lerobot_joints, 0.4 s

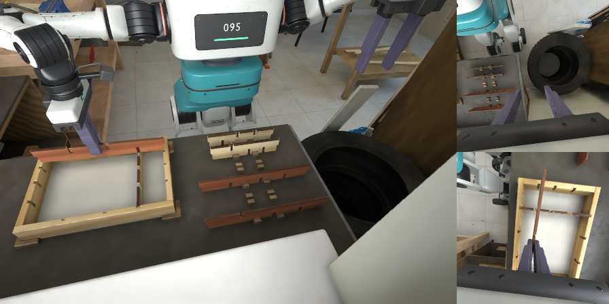R joints 127 85 -112 120 -80 101 -51, 343 -395 105, 0 0 -100, 100 -7 0, 5. L joints 141 48 -108 93 -56 109 -134, 403 271 298, 1 0 -100, -1 100 0, 63. Torso joints 255. Base. Camera 823 -205 576, -63 21 -75, 26 96 5
{"right_j1.pos": 127.1, "right_j2.pos": 84.8, "right_j3.pos": -112.3, "right_j4.pos": 119.6, "right_j5.pos": -79.7, "right_j6.pos": 101.1, "right_j7.pos": -50.7, "right_grip.pos": 4, "left_j1.pos": 140.7, "left_j2.pos": 48.3, "left_j3.pos": -107.6, "left_j4.pos": 92.9, "left_j5.pos": -55.6, "left_j6.pos": 109.0, "left_j7.pos": -134.3, "left_grip.pos": 49, "t1.pos": 255.1, "forward.pos": 0.0, "left.pos": 0.0, "turn_left.pos": 0.0}

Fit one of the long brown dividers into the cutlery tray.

{"right_j1.pos": 126.5, "right_j2.pos": 85.7, "right_j3.pos": -112.4, "right_j4.pos": 119.7, "right_j5.pos": -80.7, "right_j6.pos": 100.8, "right_j7.pos": -53.5, "right_grip.pos": 0, "left_j1.pos": 140.7, "left_j2.pos": 48.2, "left_j3.pos": -107.6, "left_j4.pos": 92.9, "left_j5.pos": -55.6, "left_j6.pos": 109.0, "left_j7.pos": -134.2, "left_grip.pos": 49, "t1.pos": 255.2, "forward.pos": -0.1, "left.pos": 0.0, "turn_left.pos": 0.0}
